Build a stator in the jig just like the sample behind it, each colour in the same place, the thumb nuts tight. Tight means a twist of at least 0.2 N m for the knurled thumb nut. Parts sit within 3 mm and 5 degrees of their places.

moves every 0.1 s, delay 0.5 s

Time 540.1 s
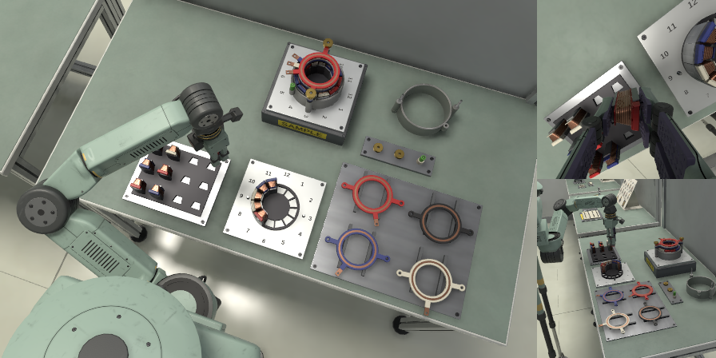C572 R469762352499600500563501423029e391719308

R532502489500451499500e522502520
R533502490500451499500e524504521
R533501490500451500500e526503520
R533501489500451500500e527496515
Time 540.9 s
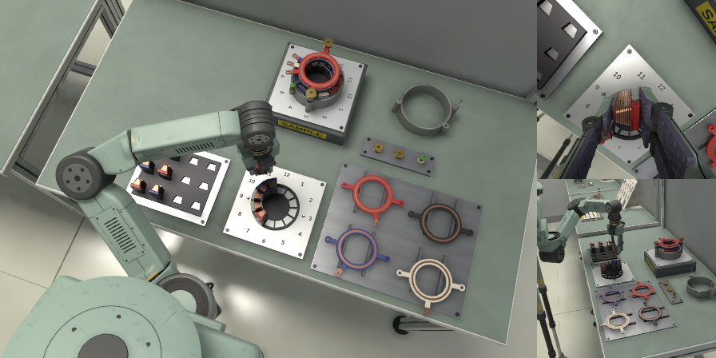C572 R496764343500600500586500551029e408720325

R503507499500494499500
hold
hold
hold
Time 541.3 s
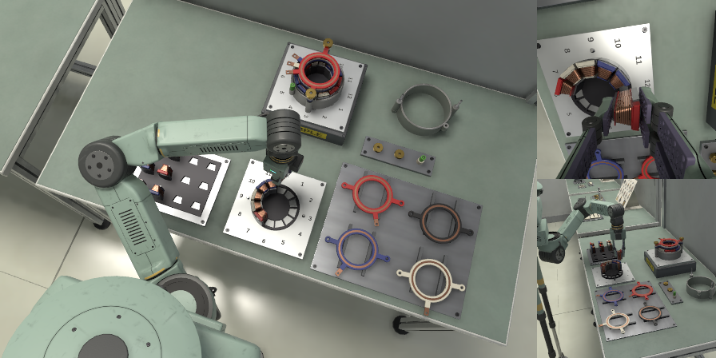C572 R508765339500600500541500591029e419719331

R499508499
R499517499
R498523499
R498523499
R497520498
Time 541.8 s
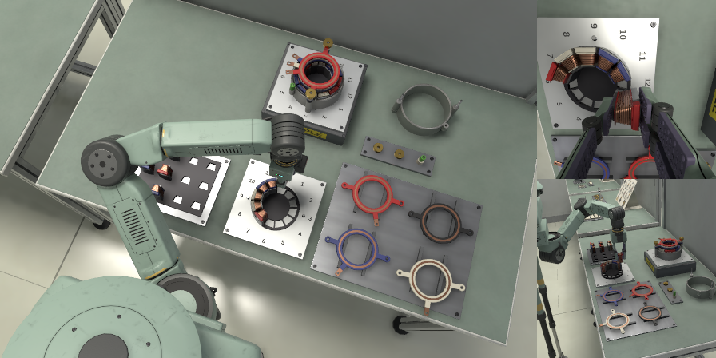C572 R510768339500600500533500594029e420718331

R498516498
R499512499e499507503
R500510500e500508504
R500509500
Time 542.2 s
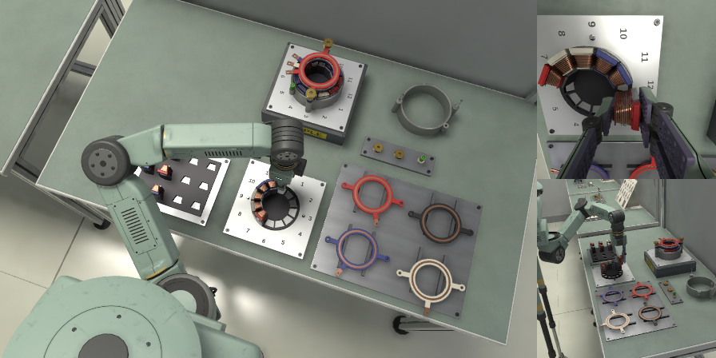C572 R509774338500600500533500594029e419720332

R500508499
R500505500
hold
hold
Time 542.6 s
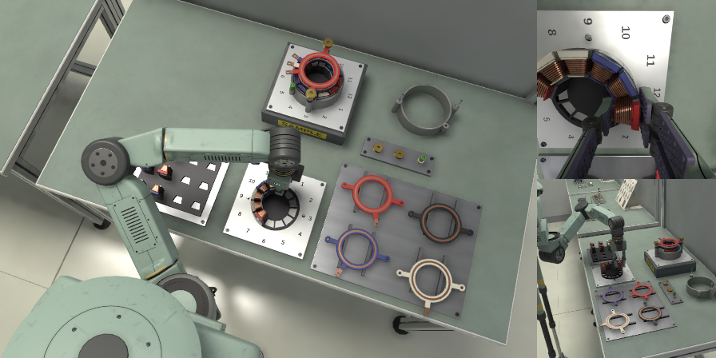C572 R508781338500600500533500594029e418723333

R500501500500500500513
hold
hold
hold
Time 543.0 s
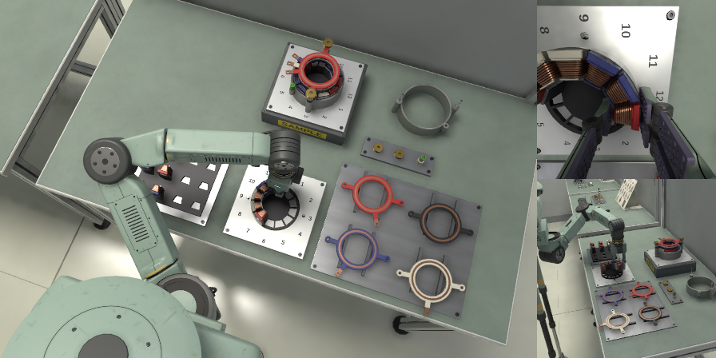C572 R509785338500600500533500594029e418724334

hold
hold
R500493500
R500482500
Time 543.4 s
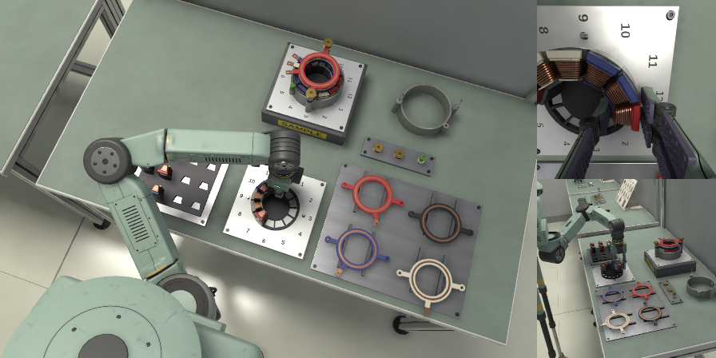C572 R509785338500600500533500594037e418725334

R496467501500504500500
R490453501500512501500
R479457503500524501500e487501493
R466474505500540500500e476521496
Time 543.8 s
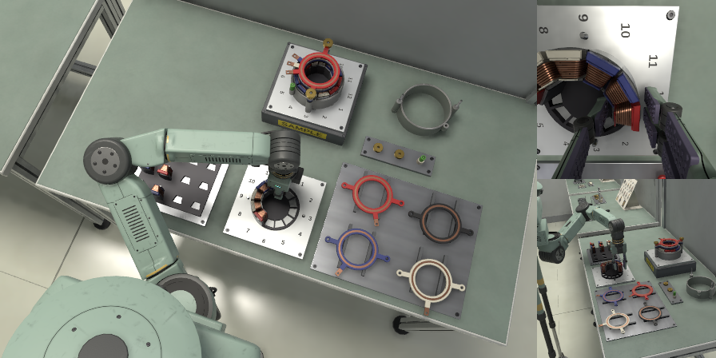C572 R509785338500600500533500594042e418725334

R457493507500550500500
R454500507500554501500e464524487
R454501506500554501500e463509476
R454500506500553501500e464501470
